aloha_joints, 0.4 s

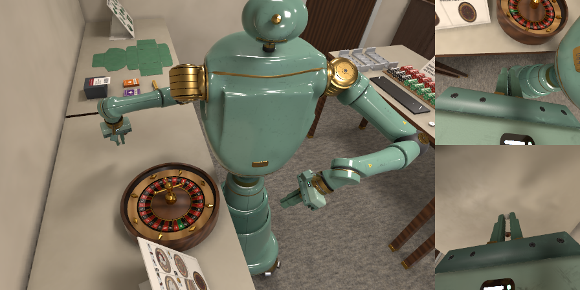R joints -49 -2 79 119 85 -125 -38, -128 -539 937, -19 -6 -98, 31 -95 0, 11. L joints 55 47 -74 127 98 -66 -10, 309 45 1022, -9 -65 -75, -99 15 0, 4. Torso joints 428. Base. Camera 793 -250 1754, -72 11 -68, 12 99 3
[0.968, 0.827, -1.299, 2.217, 1.712, -1.158, -0.176, 0.04, -0.862, -0.028, 1.386, 2.078, 1.476, -2.179, -0.666, 0.10, 0.428, 0.000, 0.000, 0.000]

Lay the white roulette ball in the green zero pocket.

[0.969, 0.827, -1.298, 2.218, 1.713, -1.158, -0.175, 0.07, -0.875, 0.097, 1.209, 2.220, 1.579, -2.315, -0.270, 0.08, 0.427, 0.000, 0.000, 0.000]
